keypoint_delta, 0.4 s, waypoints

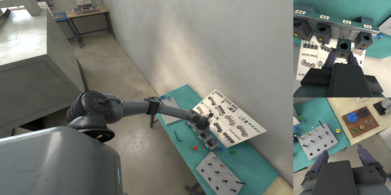R 431 695 -268, 62 79 3, 20 -11 -97, 94. L 461 787 272, 50 82 27, -48 0 88, 40. Base. Head 76 56. Camera 1800, 0 83 56, 100 0 0

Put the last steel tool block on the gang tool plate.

R502499500496501500497503501 L500525500506500493497500510 B500500500
